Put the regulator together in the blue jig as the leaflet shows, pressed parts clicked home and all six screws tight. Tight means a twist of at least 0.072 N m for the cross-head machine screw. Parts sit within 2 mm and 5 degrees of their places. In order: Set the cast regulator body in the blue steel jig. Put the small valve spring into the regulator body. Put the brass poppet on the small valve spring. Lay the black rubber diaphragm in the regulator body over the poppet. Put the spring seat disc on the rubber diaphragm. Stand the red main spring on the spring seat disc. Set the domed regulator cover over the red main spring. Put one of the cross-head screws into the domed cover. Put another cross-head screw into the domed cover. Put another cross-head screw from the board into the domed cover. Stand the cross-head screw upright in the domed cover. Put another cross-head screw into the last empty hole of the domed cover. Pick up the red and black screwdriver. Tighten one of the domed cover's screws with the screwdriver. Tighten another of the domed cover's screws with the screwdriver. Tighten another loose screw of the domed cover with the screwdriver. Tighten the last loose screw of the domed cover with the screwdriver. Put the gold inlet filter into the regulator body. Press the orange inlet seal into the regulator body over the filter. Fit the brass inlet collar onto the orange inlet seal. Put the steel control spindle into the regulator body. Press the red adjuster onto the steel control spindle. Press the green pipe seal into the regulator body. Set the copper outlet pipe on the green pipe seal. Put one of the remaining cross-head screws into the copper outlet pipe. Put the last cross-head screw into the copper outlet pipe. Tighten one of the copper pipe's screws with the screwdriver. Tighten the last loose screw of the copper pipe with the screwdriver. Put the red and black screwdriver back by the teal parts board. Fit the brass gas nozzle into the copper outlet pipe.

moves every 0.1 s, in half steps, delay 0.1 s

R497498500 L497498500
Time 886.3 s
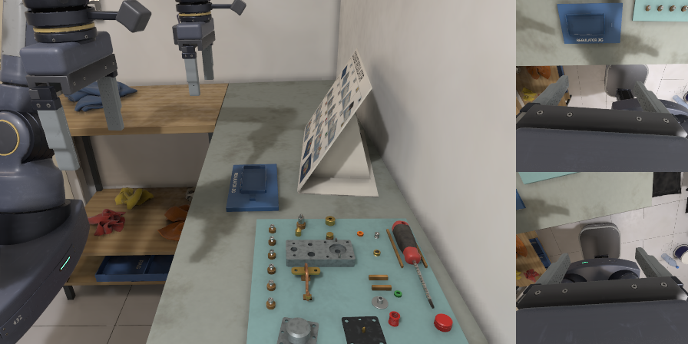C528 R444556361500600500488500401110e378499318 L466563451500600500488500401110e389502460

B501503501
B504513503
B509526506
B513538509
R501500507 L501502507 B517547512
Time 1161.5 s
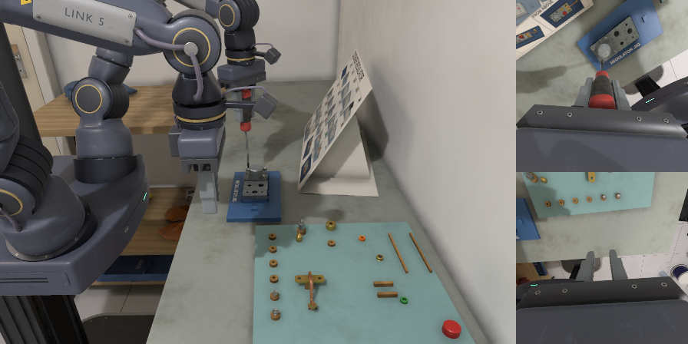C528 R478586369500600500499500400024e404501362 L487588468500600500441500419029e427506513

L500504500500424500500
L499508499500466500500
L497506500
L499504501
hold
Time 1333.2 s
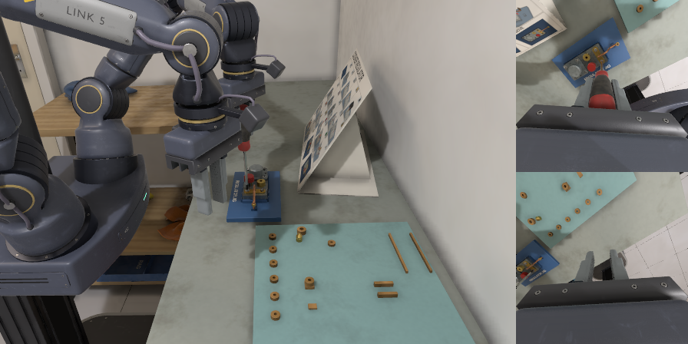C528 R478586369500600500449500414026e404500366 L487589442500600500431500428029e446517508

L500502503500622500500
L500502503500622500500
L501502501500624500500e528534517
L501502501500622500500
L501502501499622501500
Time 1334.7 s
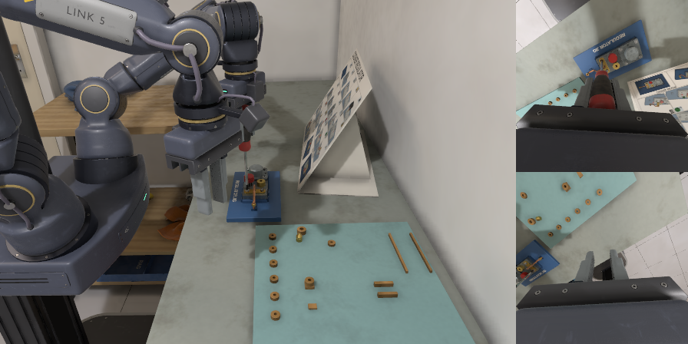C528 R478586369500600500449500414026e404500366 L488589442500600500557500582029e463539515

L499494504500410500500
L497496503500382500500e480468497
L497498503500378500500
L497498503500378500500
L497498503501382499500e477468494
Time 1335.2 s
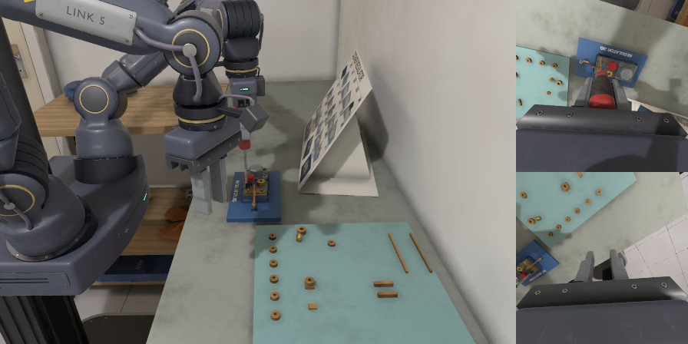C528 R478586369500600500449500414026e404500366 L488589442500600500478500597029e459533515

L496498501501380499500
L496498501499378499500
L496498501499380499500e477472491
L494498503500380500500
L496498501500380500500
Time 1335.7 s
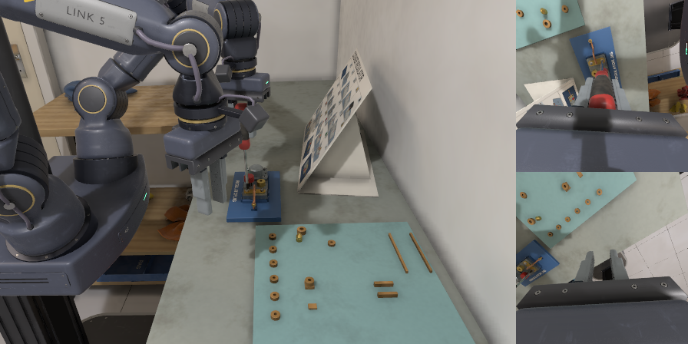C528 R478586369500600500449500414026e404500366 L487589443500600500401500517029e452523512

L496496499500380500500
L496498499500380500500e480478486
L497498500499378499500
L497498500499378499500
L496498499499380499500
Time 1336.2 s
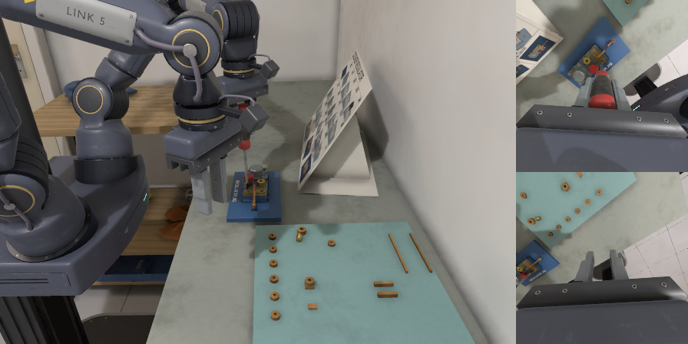C528 R478586369500600500449500414026e404501366 L487588442501600500430501429029e447518509

L497498497500378500500e486482483
L499498499499380501500
L500498500499380501500
L500498500499380499500
L499498499500378497500
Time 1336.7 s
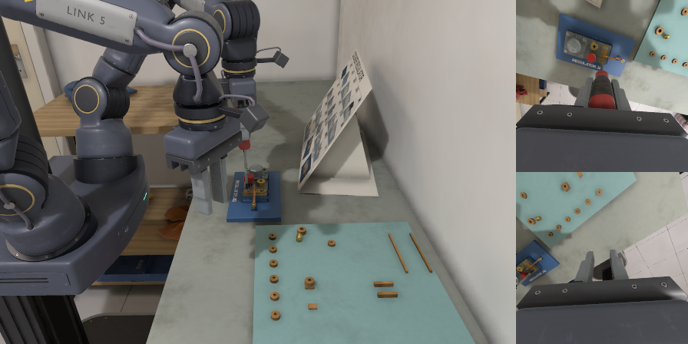C528 R478586369500600500449500414026e404500366 L487588442500600500528500404029e442513504

L499500499500386500500e487490482
L500504500500426500500
L499508501500470500500
hold
L499502501
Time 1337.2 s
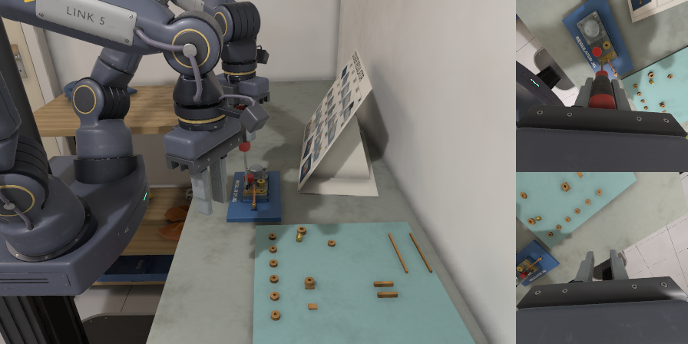C528 R478586369500600500449500414026e404500366 L487589441500600500581500441029e440510500

L499502501
hold
L499502501500508500500
L497502503500548500500
L497502503500592500500
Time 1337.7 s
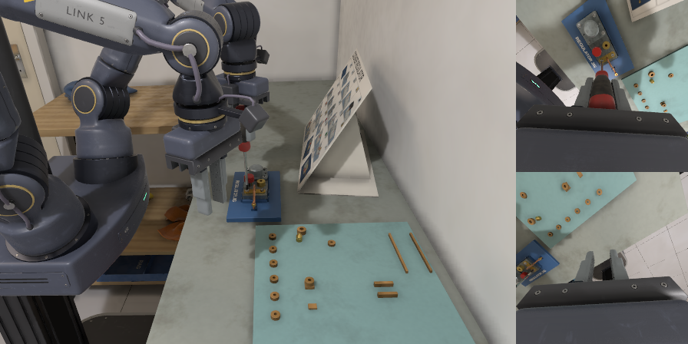C528 R478586369500600500449500414026e404500366 L487589441500600500573500431029e440511501

L497502503500616500500e520518523
L497502503500624500500
L497502503500624500500
L497502503500622500500
L499502504500622500500e522522523
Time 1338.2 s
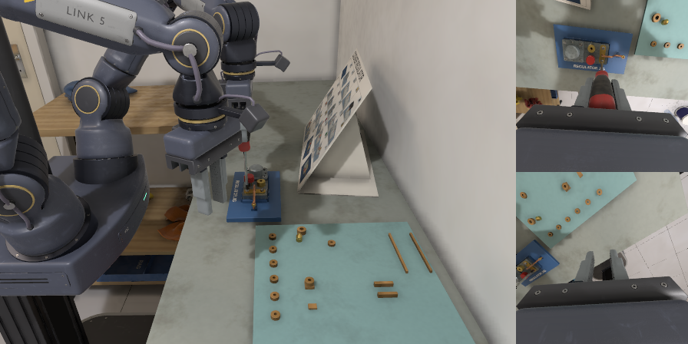C528 R478586369500600500449500414026e404500366 L487589442500600500488500401029e443514505

L499502504500620500500
L500502503500624500500
L500502503500622500500
L500502503500622500500e527532519
L500502503500624500500
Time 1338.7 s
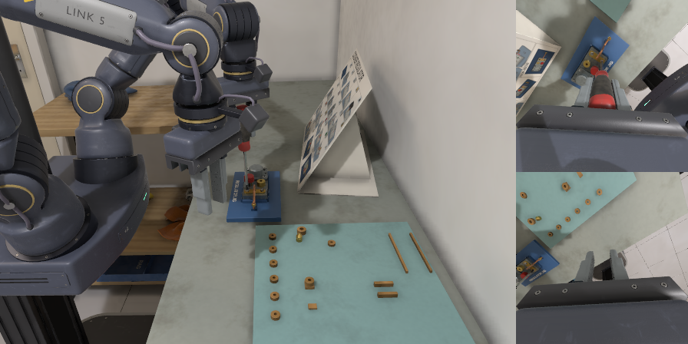C528 R478586369500600500449500414026e404500366 L487589442500600500404500473029e450520510

L501502501500624500500
L501502501500624500500
L501502501500622500500e528536514
L500502500500622500500
L500502500500622500500
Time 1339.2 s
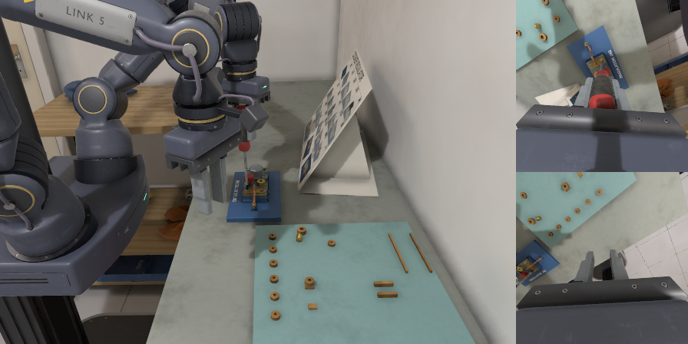C528 R478586369500600500449500414026e404501366 L487590442500600501423500564029e454526513

L500502500500622500500e527538510
L500502500499624501500
L500502500499624501500
L499502499500624500500e523538506
L497502500500614500500
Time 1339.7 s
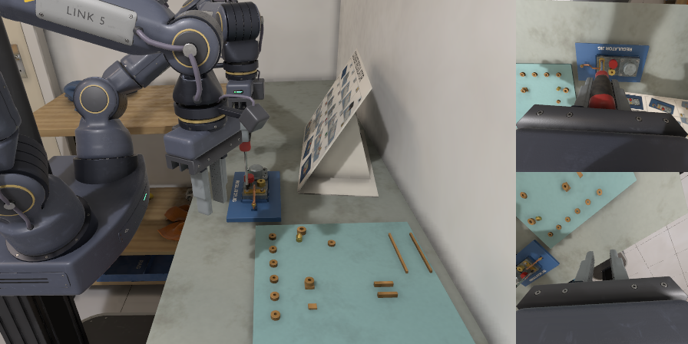C528 R478586369500600500449500414026e404500366 L488590442500600500519500598029e460535515

L497496500500574500500
L499492501500524500500
L499490501500460500500
L497494503500408500500e487478498
L497496503499384499500
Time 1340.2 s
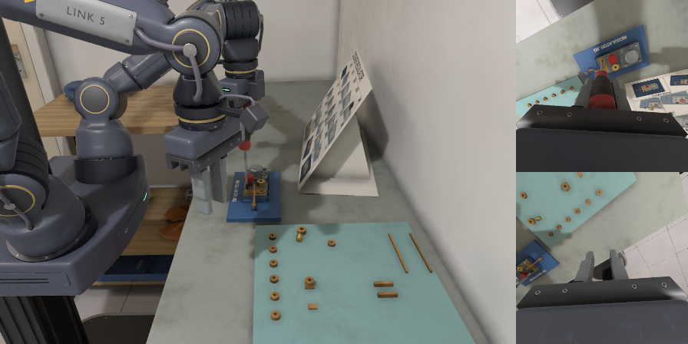C528 R478586369500600500449500414026e404500366 L488589442500600500531500595029e461536515

L497498503500378500500
L497498503500378500500
L497498503500380500500e480472494
L497498503499380499500
L496498501499380499500
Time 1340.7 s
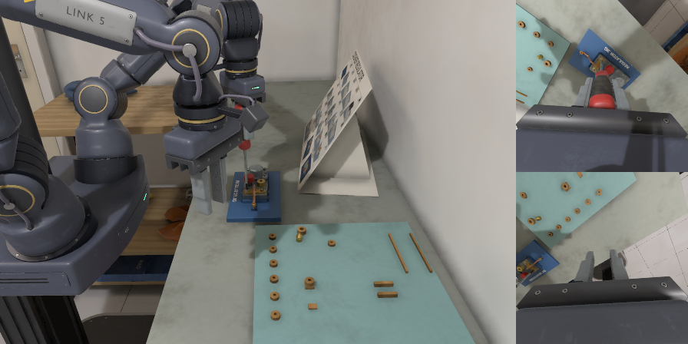C528 R478586369500600500449500414026e404500366 L487589442500600500439500580029e457529514

L496498501500380500500
L494498500500378500500e479474487
L496498501500378500500
L497498500500380500500
L497498500500382500500
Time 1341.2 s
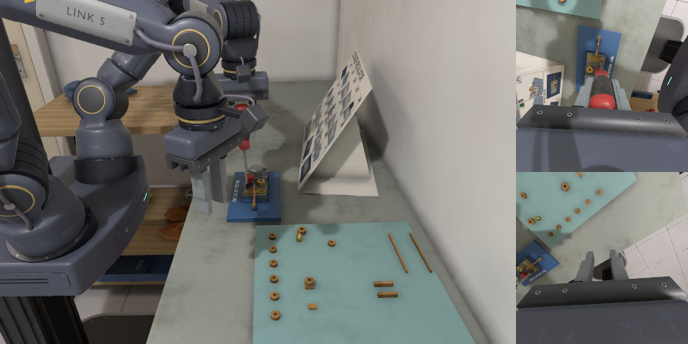C528 R478586369500600500449500414026e404501366 L487589443500600500401500485029e451522511

L496498499499380499500e482478487
L496498499499380499500
L497498500500380500500
L499498499500380500500
L499496499499378499500
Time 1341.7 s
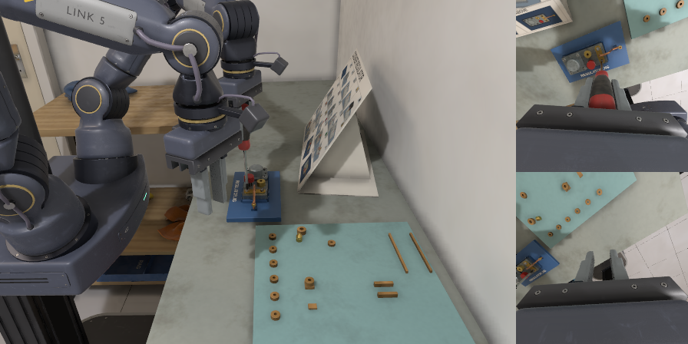C528 R478586369500600500449500414026e404500366 L487589442500600501476500403029e444514506

L499498499499380499500e485486484
L499498499499380499500
L500500500500380500500
L500498500500386500500
L499504501500424500500
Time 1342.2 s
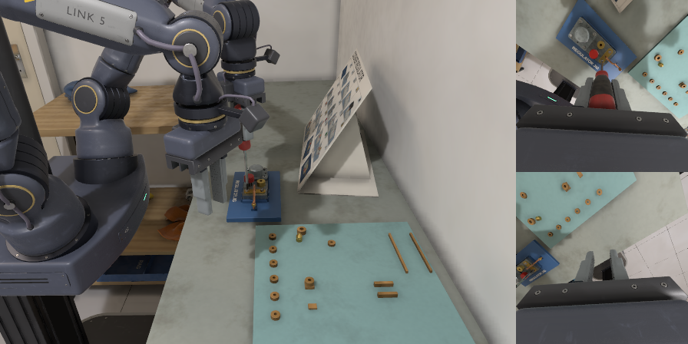C528 R478586369500600500449500414026e404500366 L487589442500600500566500425029e441511502

L499508501499470499500
hold
L499502501
hold
hold
L499502501500548500500
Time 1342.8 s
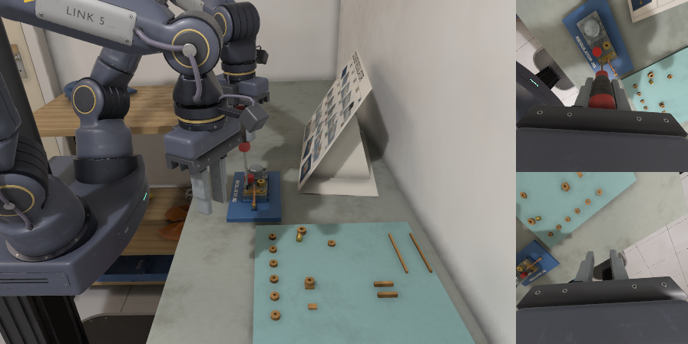C528 R478586369500600500449500414026e404500366 L487590441500600500581500441029e439510500

L497502503500596500500e518516519
L497502503500620500500
L497502503500622500500
L497502503500624500500
L497502503500622500500e524522521
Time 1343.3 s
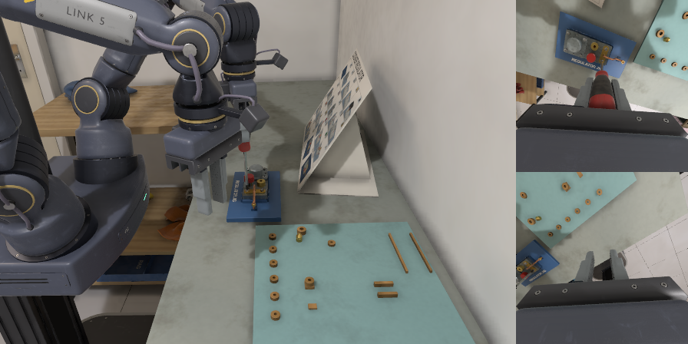C528 R478586369500600500449500414026e404501366 L487590442500600500511500401029e442513504

L499502504500622500500
L499502504500620500500
L500502503500624500500
L500502503500622500500e525528520
L500502503500624500500
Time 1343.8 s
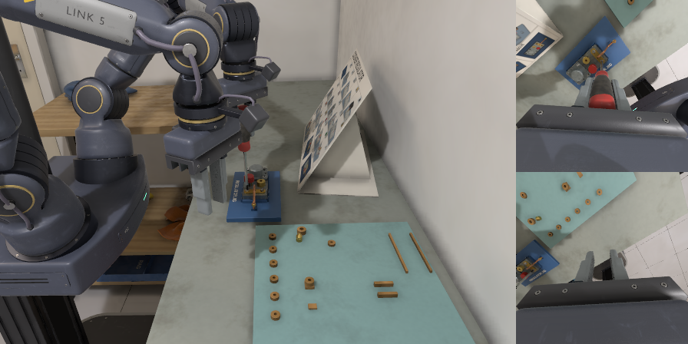C528 R478586369500600500449500414026e404500366 L487590442500600500419500442029e447517509

L500502503500622500500
L500502503500620500500e527532516
L501502501500620500500
L501502501500620500500
L500502500500622500500e527536513
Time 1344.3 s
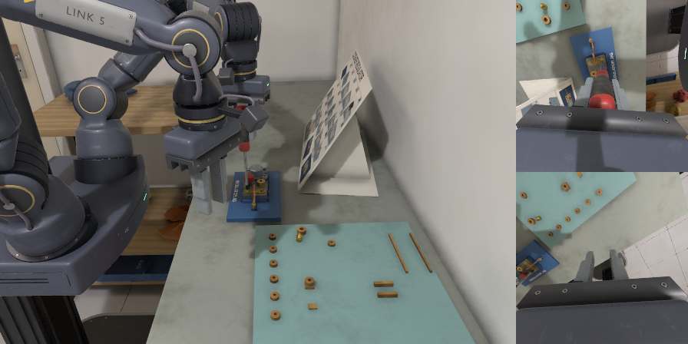C528 R478586369500600500449500414026e404500366 L487590442500600500414500552029e454526513

L500502500500622500500
L500502500500622500500
L500502500500622500500e525538509
L500502500500620500500
L500502500500620500500
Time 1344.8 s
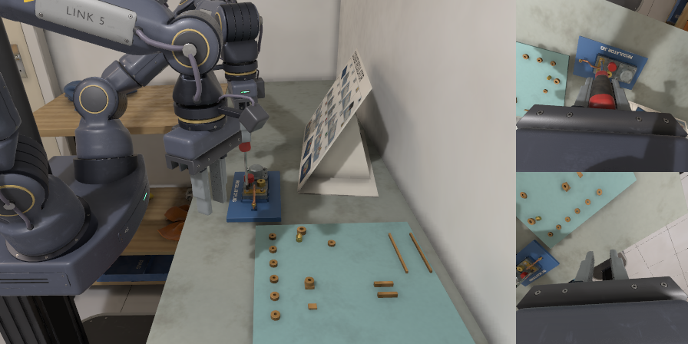C528 R478586369500600500449500414026e404500366 L488590442500600501503499600029e460535515

L499502499500614500500e521534504
L497496500500576500500
L499492501500524500500
L499490504499458501500
L497494503500406500500e484474498
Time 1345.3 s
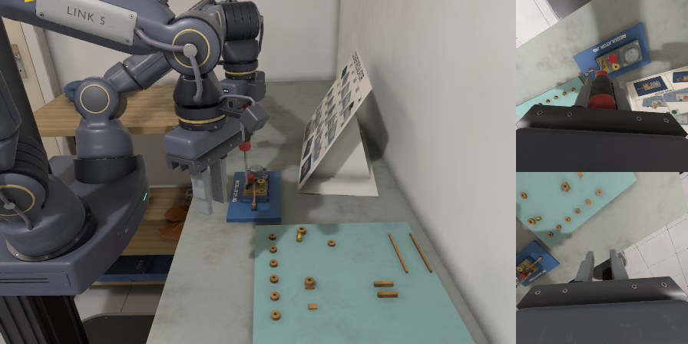C528 R478586369500600500449500414026e404500366 L488589442500600500550500587029e463539515

L497496503499380499500
L497498503499374499500
L497498503500372500500e477468494
L496498501500374500500
L496498501500372500500
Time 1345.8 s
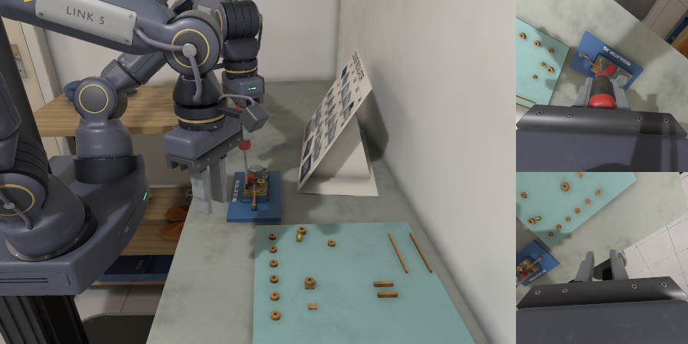C528 R478586369500600500449500414026e404500366 L488589442500600500448500586029e457530515

L496498501500376500500e477470489
L496498501500374500500
L496498501500374500500
L494498500500372500500e477472486
L497498500500376500500
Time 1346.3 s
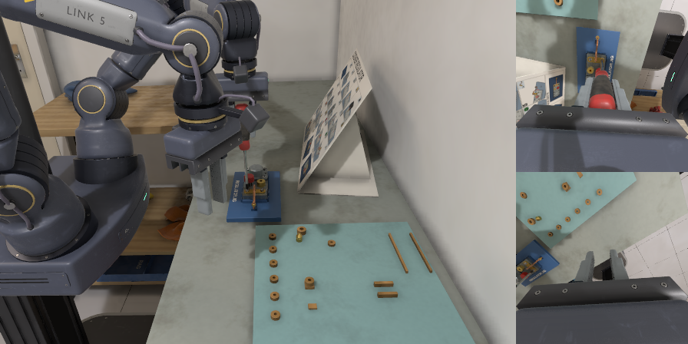C528 R478586369500600500449500414026e404500366 L487589443500600500400500492029e451522511

L497498500499372499500
L497498500499382499500
L496502499500420500500e490490490
L497508500
L499508501
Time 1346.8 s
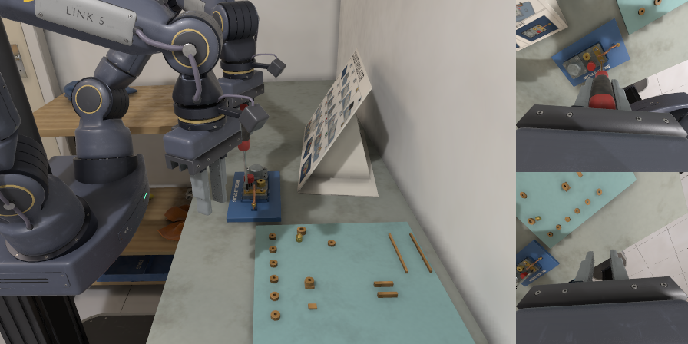C528 R478586369500600500449500414026e404500366 L487589442500600500445500416029e446516508

hold
L499502501500500500500
hold
L499502501500504500500
L499504501500522500500
L497504503500542500500
L497504503500554500500
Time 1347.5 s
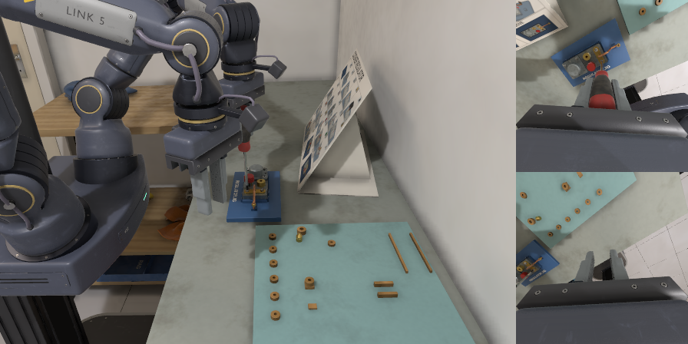C528 R478586369500600500449500414026e404500366 L487590442500600500441500419029e446517508

L499504501500556500500
L499504501500556500500
L499504501500556500500
L499504501500556500500e515518513
L500504503500556500500
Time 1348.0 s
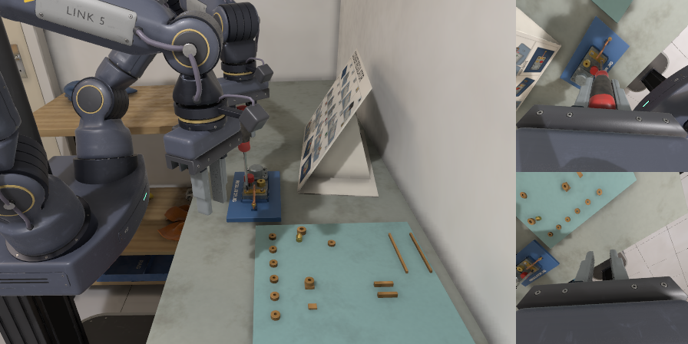C528 R478586369500600500449500414026e404500366 L487590442500600500411500455029e448519509

L500504503499556501500
L500504503500556500500
L499504501500556500500
L499504501500556500500
L499504501500556500500
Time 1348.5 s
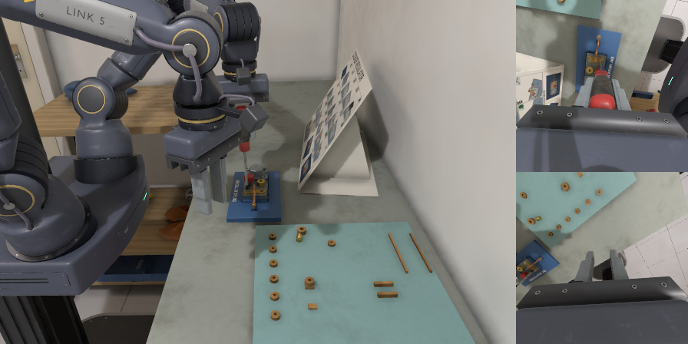C528 R478586369500600500449500414026e404500366 L487590443500600500400500506029e452523512

L499504501500556500500e515520510
L499504501500558500500
L499504501500556500500
L499504501500542500500
L499498501500490500500
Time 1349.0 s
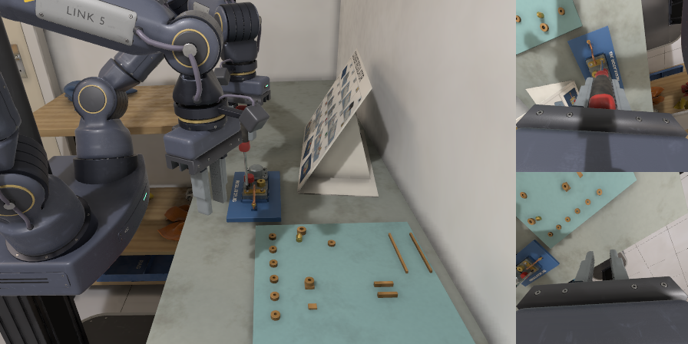C528 R478586369500600500449500414026e404500366 L487590443500600500413500550029e454526513

hold
L497498500
hold
hold
R494496514507508501500 L499496501500496500500
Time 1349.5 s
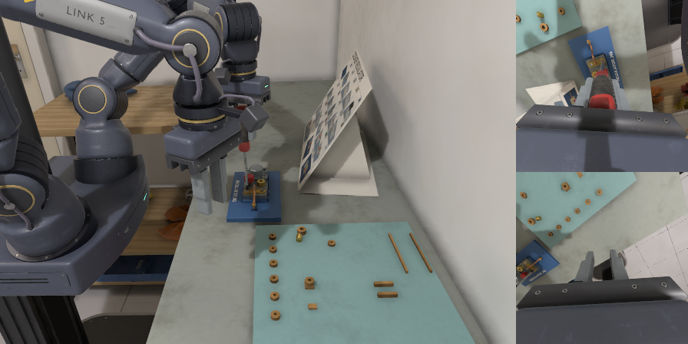C528 R478586369500600500449500414026e404500366 L487590442500600500409500542029e454525513

R491494534516520502500 L499492501500490500500
R484488564530538504500 L499486501500486500500
R480484588541554507500 L496482501500484500500
R479478604551564509500 L497472500500478500500
R479476613557568509500 L497464500499476499500
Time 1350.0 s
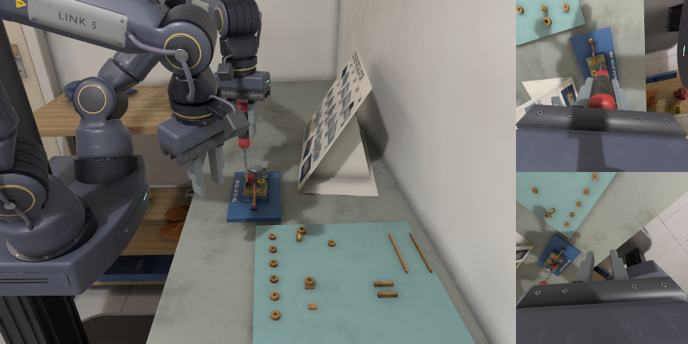C528 R475583383500597523425515435026e402500365 L487587443500600500405500533029e453524512

R479474613557568509500 L493462501499484499500
R479472613557570509500 L484468504499488501500
R482472607554568509500 L480478503493474510500e494498511
R485474593549562507500 L477490500484452521500
R490480572540548506500 L477496497479432530500
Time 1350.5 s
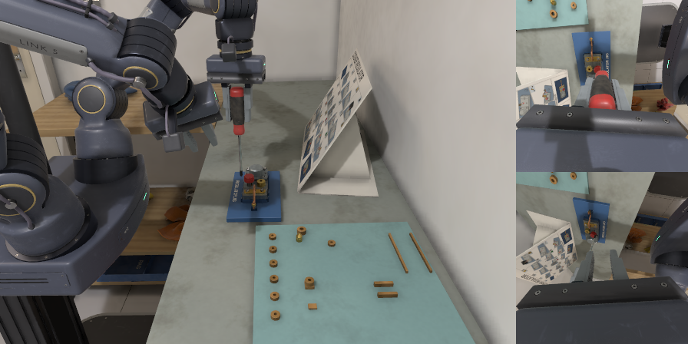C528 R471577411519577560403525499026e390501361 L484580443496600497401497512029e449521513

R493488547527532504500 L479496496474424534500
R496494524513516502500 L480496494473422532500
L480496494473422532500
L480496494474424534500
L483496494474424534500e457492545
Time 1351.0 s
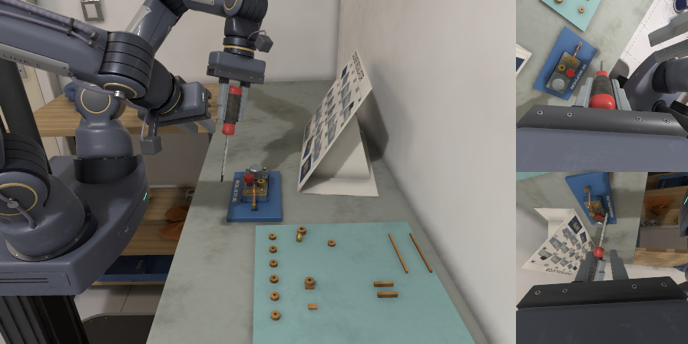C528 R470575420530568567405521522026e385502358 L479579441481592466419465453029e444520522

L483496494473424532500e449490542
R497498500 L483494494474424531500e439482538
L483496497476424532500
L487496498476432530500
L492498500483448522500
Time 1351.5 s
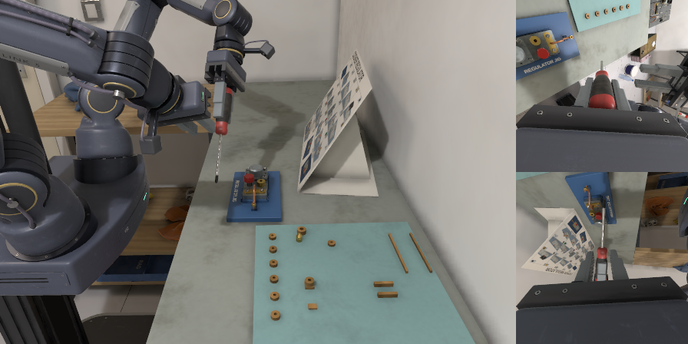C528 R470575420530568567405521522026e384503358 L476579440490576436477435427029e430516531

L494498500489466514500
hold
L497498500497496503500
L497498500
L497498500500500500500
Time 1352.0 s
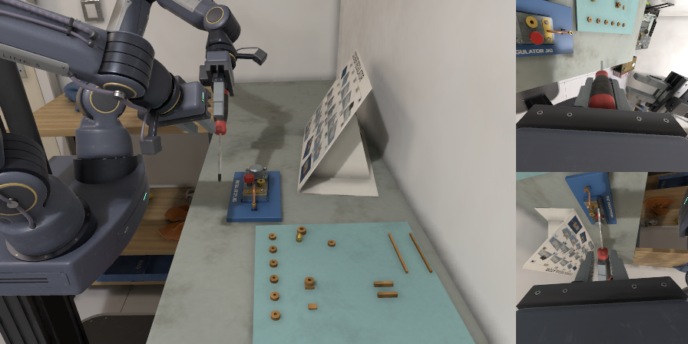C528 R470575419530568567405521522026e385502358 L475578440498570429499429430029e422513533

R499502501
R504512513
R510526527
R517540543
R519548548
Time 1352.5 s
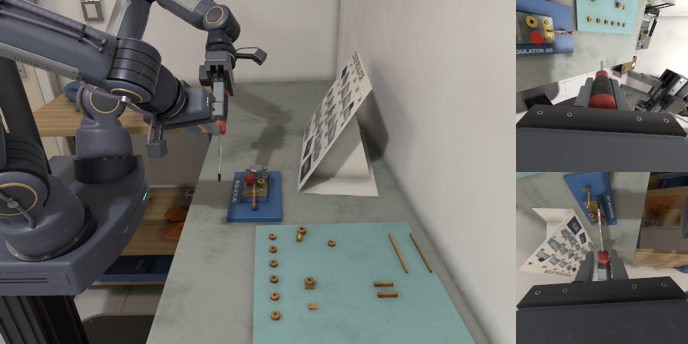C528 R472579423530568567405521522026e388502360 L475578440498570429499429430029e422513533

R518544544
R514534534
R507520521
R501508510
hold
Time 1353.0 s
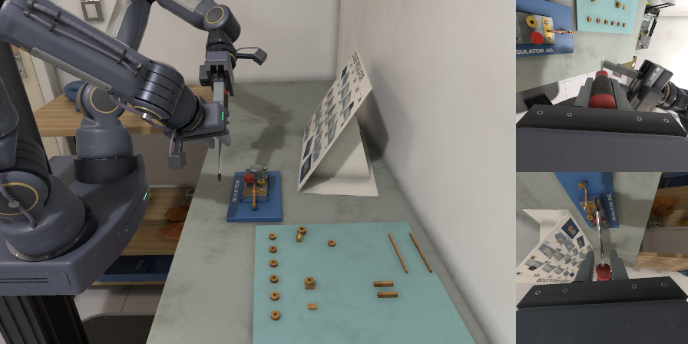C528 R476588432530568567405521522026e402500366 L475578440498570429499429430029e422513533

hold
hold
R499498499500500500474
hold
hold
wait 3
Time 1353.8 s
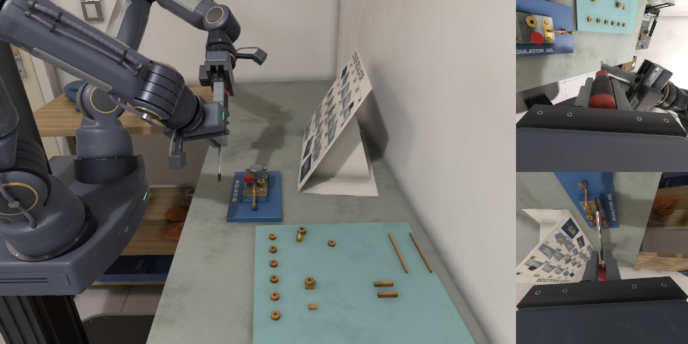C528 R476588432530568567405521522006e402500366 L475578440498570429499429430029e422513533

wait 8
L497500500500500500527
hold
hold
hold
hold
hold
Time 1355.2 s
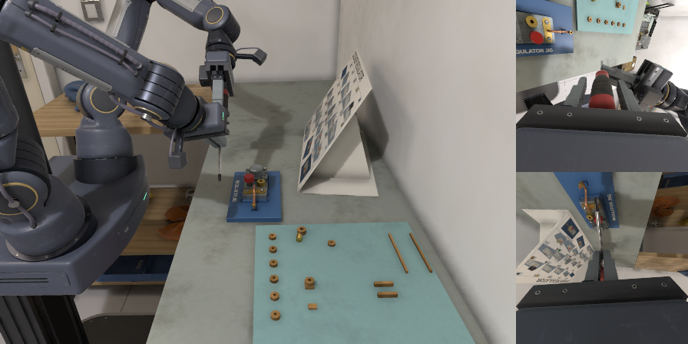C528 R476588432530568567405521522005e402500366 L475578440498570429499429430056e422513533

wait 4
L497498497
hold
hold
hold
L497488511
L498472527
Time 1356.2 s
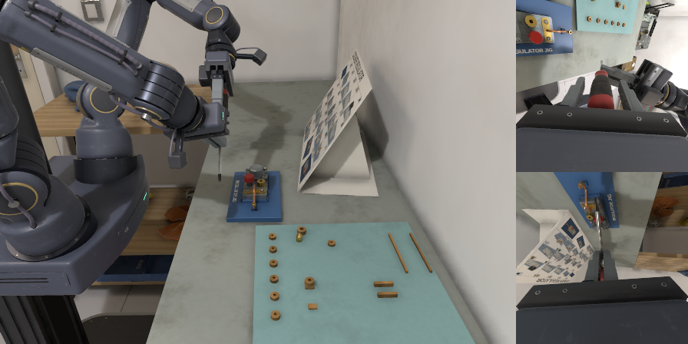C528 R476588432530568567405521522005e402500366 L475578439498570429499429430056e422513533

L498450549
R497500497 L498438564
R494506483 L502448579506500500500
R499514467 L506470589513500499500
R529520449494500500500 L511490599523500500500
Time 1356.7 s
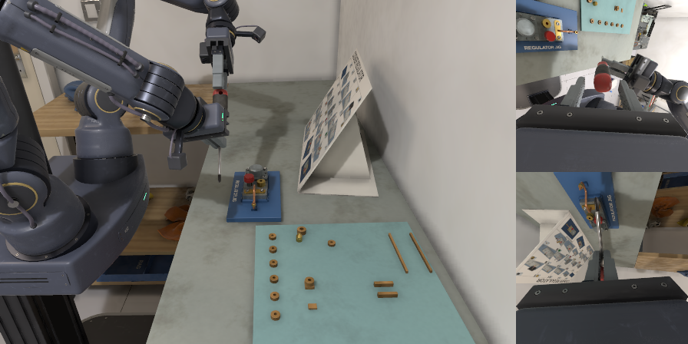C528 R475588431530568567405521522005e402500366 L475568453498571430499430429056e410508532

R561522440484500501500 L513504608531500500500
R585522438477500500500 L515510615534500500500
R594520441476500498500 L515512617535500499500
R595518446477500500500 L513510616534500500500e501504507
R597518444477500500500 L513510616534500500500e506508511
